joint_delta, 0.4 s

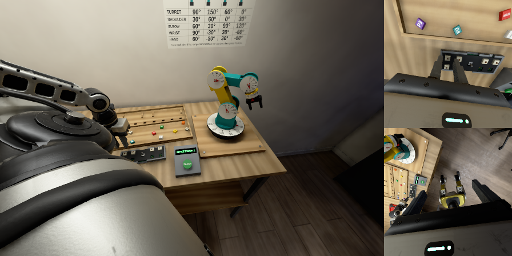R joints 156 -5 -140 47 -12 111 -146, 402 -41 536, 0 0 -100, 0 -100 0, 110. L joints 48 130 -90 126 93 -48 44, 132 502 73, 0 0 -100, 75 -66 0, 25. Torso joints 464. Base. Head 45 43. Camera 99 58 483, 52 52 -68, 71 -71 0

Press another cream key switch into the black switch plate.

R500500500500500501500500 L534379551276585405213500 B500500500
